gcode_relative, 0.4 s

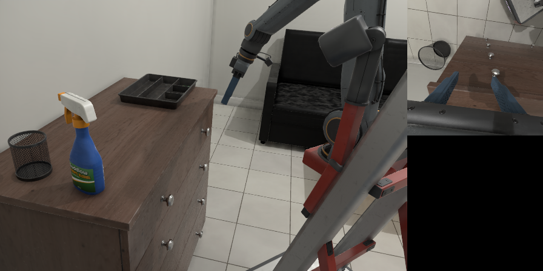R 598 87 173, 24 23 -94, -70 72 0, 82. Camera -404 830 628, 75 -48 -45, -52 -85 5

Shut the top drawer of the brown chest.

G91 G1 X-7.7 Y-6.9 Z48.6 A-3.6 B3.6 C-0.3 S127.8
